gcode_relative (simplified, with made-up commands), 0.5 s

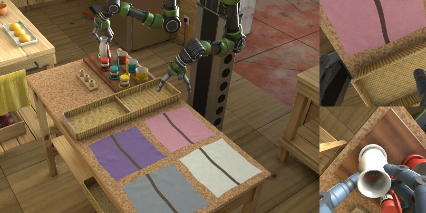R 394 -386 127, -1 0 -100, -75 66 1, 30, tips 0 -24 145, 12 25 146, -12 22 146. L 338 222 126, 5 -1 -100, 86 -51 5, 126, tips 0 75 145, 12 -74 147, -12 -74 147. Base. Camera 1288 1381 1183, -47 -63 -61, -82 58 3

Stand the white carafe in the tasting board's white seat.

T1 G91 G1 X0.0 Y0.0 Z0.0 A0.0 B0.0 C0.0 S57.1
T1 M100 (thumb) 0.0 -16.7 0.7
T1 M100 (index) 0.0 14.4 0.7
T1 M100 (middle) 0.0 17.3 0.7
